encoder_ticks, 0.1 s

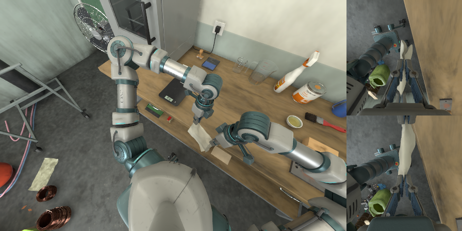R joints 112 25 -76 123 -63 89 -155, 298 -5 1081, -6 16 -98, 97 -23 -10, 3. L joints 138 38 -109 122 -50 81 150, 334 114 1076, -11 -5 -99, 96 -26 -9, 4. Torso joints 306. Base. Camera 81 43 1589, 34 31 -89, 66 -75 0
3317,2333,1187,3443,1327,3061,288,3,3621,2485,806,3441,1482,2964,3754,4,306,0,0,2048

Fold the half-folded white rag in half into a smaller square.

3311,2332,1191,3451,1328,3057,281,0,3637,2501,803,3478,1491,2955,3807,0,306,0,0,2048
